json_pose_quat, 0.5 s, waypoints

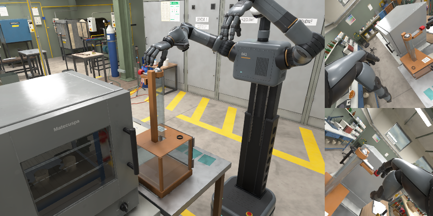R 689 -263 1444, 45 -9 -89, 89 12 44, 55, tips 17 11 123, 27 82 124, 6 82 124, -16 82 121. L 568 82 1595, 0 0 -100, -100 0 0, 96, tips 17 13 122, 29 -106 124, 6 -107 125, -18 -107 121. Camera 1485 592 1725, -64 -65 -41, -70 71 -3
{"right": {"position": [0.689, -0.263, 1.444], "rotation": [0.203, 0.653, 0.719, 0.122], "gripper": 0.055, "thumb": [0.017, 0.011, 0.123], "index": [0.027, 0.082, 0.124], "middle": [0.006, 0.082, 0.124], "ring": [-0.016, 0.082, 0.121]}, "left": {"position": [0.568, 0.082, 1.595], "rotation": [0.000, 0.707, -0.707, 0.000], "gripper": 0.096, "thumb": [0.017, 0.013, 0.122], "index": [0.029, -0.106, 0.124], "middle": [0.006, -0.107, 0.125], "ring": [-0.018, -0.107, 0.121]}}

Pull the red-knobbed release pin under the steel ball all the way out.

{"right": {"position": [0.749, -0.273, 1.472], "rotation": [0.051, 0.674, 0.710, 0.199], "thumb": [0.017, 0.010, 0.123]}}
